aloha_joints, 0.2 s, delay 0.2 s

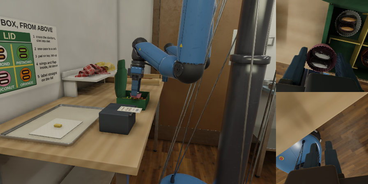R joints 47 -10 119 3 -104 -31, 295 -427 880, 8 -2 -100, -26 -97 0, 14. L joints -39 -4 114 -7 -112 46, 341 39 889, 5 11 -99, 18 -98 -10, 54. Torso joints 737. Base. Camera 41 814 1100, 34 -91 -24, -94 -35 3
[-0.676, -0.073, 1.995, -0.125, -1.953, 0.810, 0.57, 0.812, -0.178, 2.070, 0.047, -1.821, -0.536, 0.15, 0.737, 0.000, 0.000, 0.000]

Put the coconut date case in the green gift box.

[-0.754, 0.007, 1.865, -0.129, -1.944, 0.890, 0.55, 0.813, -0.178, 2.070, 0.048, -1.821, -0.536, 0.15, 0.737, 0.000, 0.000, 0.000]
